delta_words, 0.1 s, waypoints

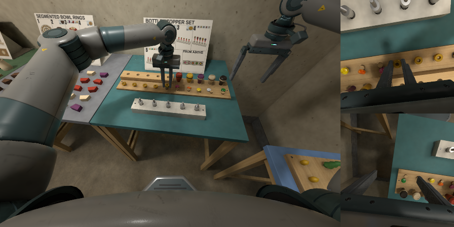R 352 322 439, -1 100 0, -99 -1 12, 128. L -19 429 523, 0 100 0, -99 0 13, 26. Base. Camera 470, 0 80 59, 100 0 0

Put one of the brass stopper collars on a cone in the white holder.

R right 0 L right 47 up 33 near 56 tipaway 0 close 26 B500500500
